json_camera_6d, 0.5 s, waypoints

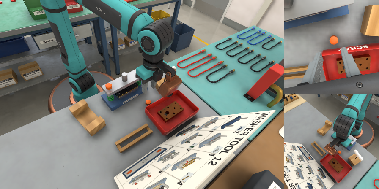R 28 -28 619, -6 63 78, 77 -47 44, 37. Camera 575, 6 -63 -77
{"arm": {"position": [0.028, -0.028, 0.619], "rotation": [-0.638, -0.623, 0.452, 0.767, -0.469, 0.438], "gripper": 0.037}}

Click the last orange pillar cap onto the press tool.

{"arm": {"position": [0.032, 0.016, 0.675], "rotation": [-0.639, -0.621, 0.454, 0.767, -0.471, 0.436], "gripper": 0.037}}
